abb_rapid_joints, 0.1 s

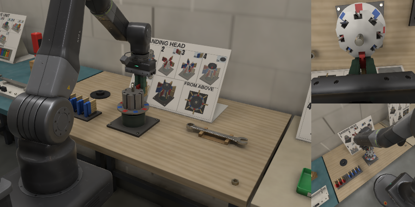R joints -10 39 86 0 54 13, 561 23 125, -1 0 -100, 5 100 0, 11. Torso joints 477. Base. Camera -416 -582 603, 79 44 -42, 49 -87 1
MoveAbsJ [-10.0,39.5,86.4,0.1,54.4,12.7], vmax, fine, tool0;
g_MoveTo 11.0;
Set_torso [476.9];
Set_base [0.0,0.0,0.0];

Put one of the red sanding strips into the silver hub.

MoveAbsJ [-10.0,39.8,86.7,0.1,53.6,12.7], vmax, fine, tool0;
g_MoveTo 0.0;
Set_base [-0.1,0.1,0.0];
